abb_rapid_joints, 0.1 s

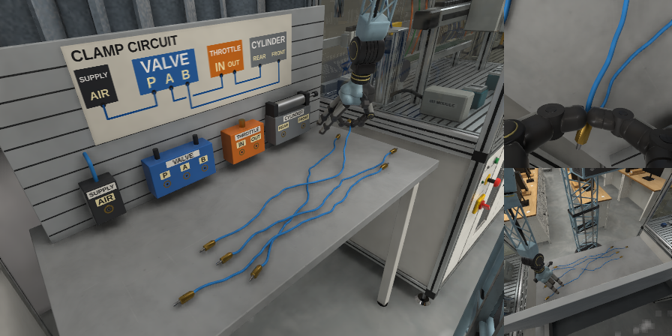R joints 66 83 6 83 -19 6 -81, 418 -613 95, 13 -12 -98, 82 57 4, 0, tips 0 -13 159, 30 104 173, 0 9 161, -30 104 173. Torso joints 938. Base. Camera 60 429 555, 54 -67 -51, -80 -59 -6
MoveAbsJ [65.5,82.6,6.0,82.5,-19.3,5.7,-81.1], vmax, fine, tool0;
g_MoveTo 0.0;
Set_thumb [0.0,-12.9,158.9];
Set_index [30.3,103.8,172.7];
Set_middle [0.0,8.8,161.2];
Set_ring [-30.3,103.7,172.8];
Set_torso [937.6];
Set_base [0.0,0.0,0.0];

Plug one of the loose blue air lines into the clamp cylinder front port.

MoveAbsJ [65.1,82.6,7.4,83.4,-23.7,5.7,-85.8], vmax, fine, tool0;
Set_thumb [0.0,-2.9,152.2];
Set_index [30.3,103.2,172.6];
Set_middle [0.0,-7.4,150.8];
Set_ring [-30.3,102.4,173.3];
Set_base [0.2,0.0,0.0];
